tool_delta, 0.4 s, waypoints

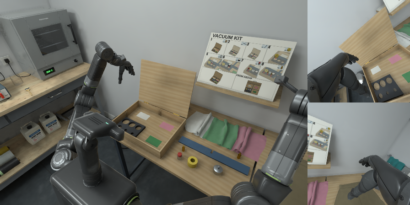R 514 400 454, 28 86 42, 86 -42 28, 96, tips 15 -12 123, 21 106 124, 4 106 125, -13 107 122, -28 104 102. L -188 479 891, 0 100 0, -56 0 -83, 96, tips 15 12 123, 21 -106 124, 4 -106 125, -13 -107 122, -28 -104 102. Base. Camera 903, -3 60 80, 100 6 0

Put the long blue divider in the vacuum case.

R504499498500500500500t500500500 L497500501500501500500 B463474481
